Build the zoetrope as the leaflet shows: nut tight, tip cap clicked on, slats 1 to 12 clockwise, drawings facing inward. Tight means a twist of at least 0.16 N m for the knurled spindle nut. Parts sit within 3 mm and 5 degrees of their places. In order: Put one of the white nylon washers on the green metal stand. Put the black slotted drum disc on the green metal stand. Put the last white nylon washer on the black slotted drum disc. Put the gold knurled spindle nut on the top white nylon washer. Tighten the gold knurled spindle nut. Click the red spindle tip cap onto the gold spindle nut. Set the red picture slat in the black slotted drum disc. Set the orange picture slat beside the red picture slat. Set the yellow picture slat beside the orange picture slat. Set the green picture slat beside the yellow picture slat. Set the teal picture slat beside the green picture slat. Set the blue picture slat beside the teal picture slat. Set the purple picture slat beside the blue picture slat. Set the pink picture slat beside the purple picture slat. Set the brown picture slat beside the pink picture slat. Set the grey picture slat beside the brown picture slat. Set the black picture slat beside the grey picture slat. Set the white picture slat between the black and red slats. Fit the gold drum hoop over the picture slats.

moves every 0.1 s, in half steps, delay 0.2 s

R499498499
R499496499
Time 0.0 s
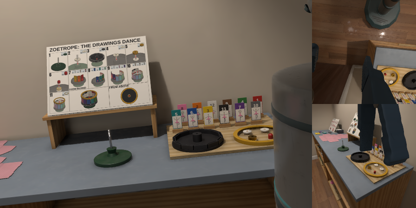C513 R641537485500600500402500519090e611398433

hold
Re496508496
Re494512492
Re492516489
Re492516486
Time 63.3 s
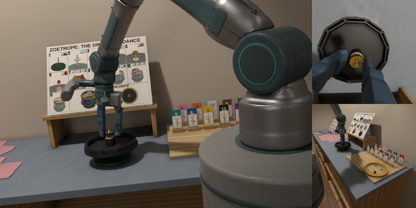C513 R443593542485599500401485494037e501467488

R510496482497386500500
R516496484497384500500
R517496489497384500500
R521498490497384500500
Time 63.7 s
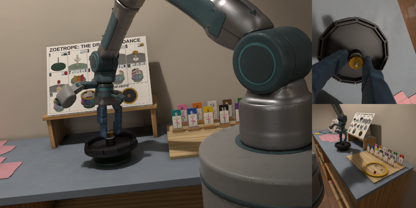C513 R445592539490599489438485423037e500469490

R521498493499386499500
R521498499500386500500
R520498503500386500500
R520496506499384499500
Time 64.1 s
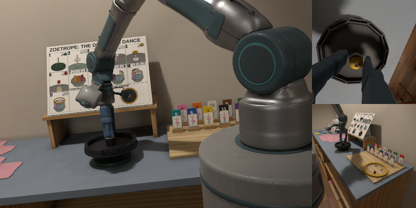C513 R449593538502599485514485402037e498472491

R517496508500384497500
R514498511501386499500
R511498514500392500500
R507496513500402500500
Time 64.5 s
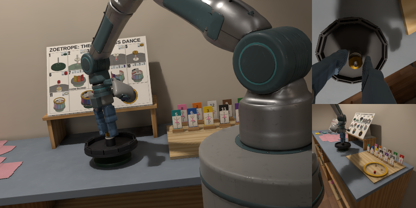C513 R452593540513599491582485445037e496473490

R504496510501424499500
R499496504501450499500
R497498503501472499500
R499498501
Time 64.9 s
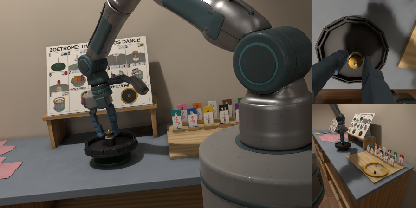C513 R452593542516599499599484497037e495472488

R500498500500498500486
R501496499
hold
hold
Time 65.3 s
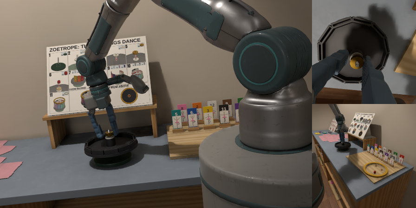C513 R452593543516599500599484503029e495472488

R504496496501510501500
R504496493501530501494
R503496489500558500500
R501496484500586500500
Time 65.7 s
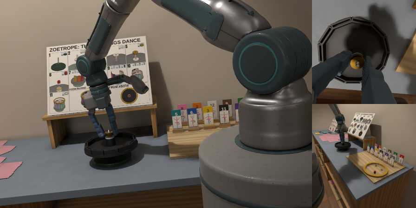C513 R452593542515599500599485494028e495472488

R499496484500606500500
R496496484500614500500
R492496486500616500500
R489496489500618500500
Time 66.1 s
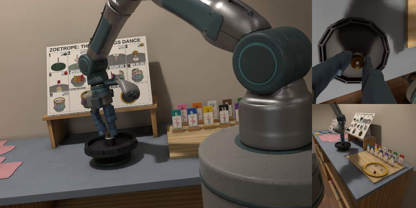C513 R451593540511599490572485432028e496473490

R489496492499618501500
R487496496499616501500
R487496499500616500500
R487496501501616501500
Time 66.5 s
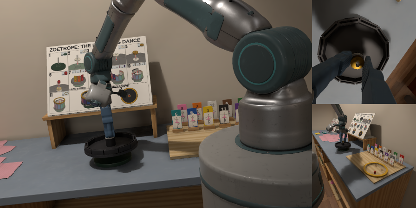C513 R448593538500599485499485401028e498472491

R489496506501618501500
R490496510501618501500
R493496513501616501500
R494496514501616501500
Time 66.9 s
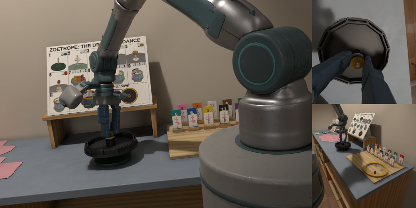C513 R445593539489599490426485434028e500469490

R499496516501616501500
R503496517501616501500
R506496517503614500500
R510496516503614500500
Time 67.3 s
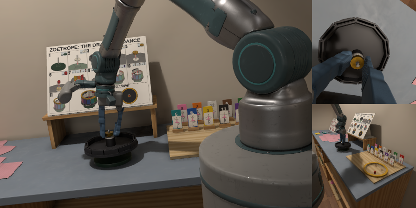C513 R444593542485599501402485510028e501466488

R513496513503612500500
R514496511503610500500
R517496508501606499500
R517496506501598499500
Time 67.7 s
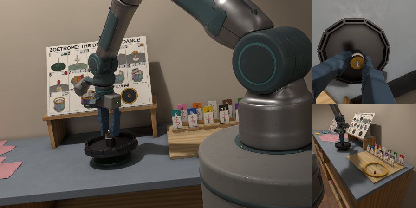C513 R445593545490599512439485577028e500465486

R517496503503582500500
R513496501503556500500
R510496499501534499500
hold
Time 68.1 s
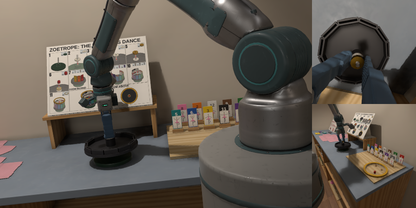C513 R447593546498599516491484598028e498466485

hold
R504496499500500500500
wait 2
R504498499500500500515
R504498499500500500509
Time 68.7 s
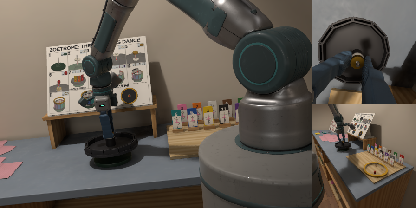C513 R447593546500599516498484599028e498466485

hold
hold
hold
hold
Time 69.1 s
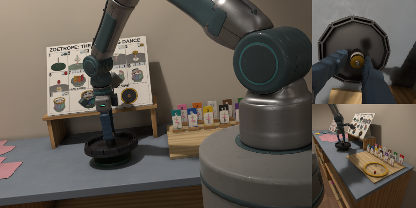C513 R448593547500599515498485599037e498466485

R501498499500492500500
R499496501500474500500
R493496501500450500500
R487496499500420500500
R486498492500398500500
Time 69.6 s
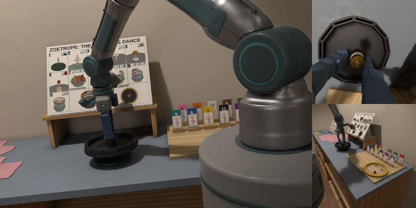C513 R447593547498599515486485598037e498466486

R489496489500390503500
R490496484499388501500
R492496483499388501500
R493498482499386501500
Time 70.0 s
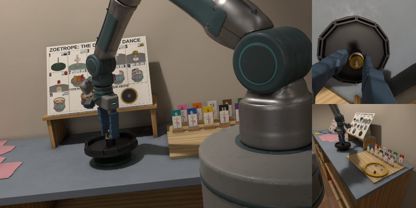C513 R444593545489599511425485565037e500466487

R500496480499384501500
R503496480499384501500
R507498479499384501500
R508498480497384500500
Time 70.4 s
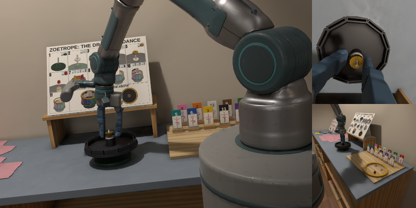C513 R443593542485599499402485490037e501467489

R514496483497384500500
R517496486497386500500
R520498489497386500500
R520498492499384499500
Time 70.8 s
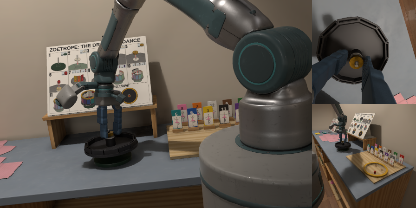C513 R445593539491599488441485420037e500470490

R520496497499384499500
R521496501499386499500
R520498506500386500500
R518498507500386500500
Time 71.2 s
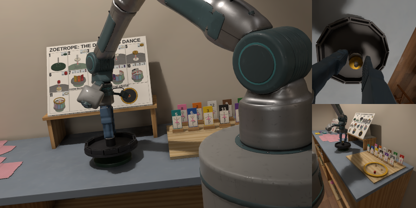C513 R449593538503599485519485403037e498472491

R516498510499384499500
R513496513500388497500
R508496514501400499500
R504496513503416500500
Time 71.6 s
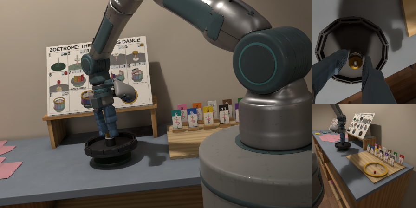C513 R452593540513599491584484448037e496473490

R501498507500442500500
R499498504500466500500
R499496501501486499500
R499496499503496500484
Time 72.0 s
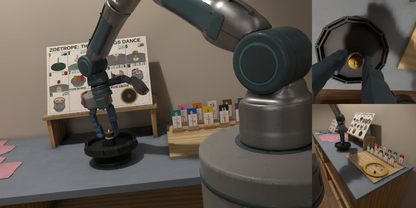C513 R452593542516599499599484498037e495472488

hold
hold
hold
R503496497500506500500
